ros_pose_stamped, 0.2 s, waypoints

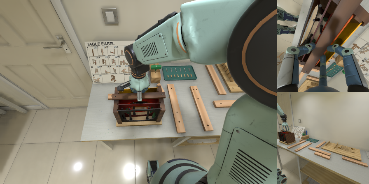R 364 225 230, 1 -1 -100, 100 8 1, 33, tips 0 -31 147, 17 11 146, -19 12 145. Base. Camera 40 213 742, 54 3 -84, 5 -100 0
pose: {position: {x: 0.3639, y: 0.2247, z: 0.2301}, orientation: {x: 0.678, y: 0.735, z: -0.001, w: 0.007}}
gripper: {position: 0.0333}
thumb: {thumb_x: 0.0000, thumb_y: -0.0313, thumb_z: 0.1470}
index: {index_x: 0.0166, index_y: 0.0113, index_z: 0.1456}
middle: {middle_x: -0.0192, middle_y: 0.0119, middle_z: 0.1454}
base: {forward: 0.0000, left: 0.0000, turn_left: 0.000}

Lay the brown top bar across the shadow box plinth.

pose: {position: {x: 0.3638, y: 0.2257, z: 0.2271}, orientation: {x: 0.678, y: 0.735, z: -0.001, w: 0.007}}
gripper: {position: 0.0178}
thumb: {thumb_x: 0.0000, thumb_y: -0.0191, thumb_z: 0.1432}
index: {index_x: 0.0171, index_y: 0.0032, index_z: 0.1442}
middle: {middle_x: -0.0202, middle_y: 0.0058, middle_z: 0.1439}
base: {forward: -0.0001, left: 0.0002, turn_left: 0.000}
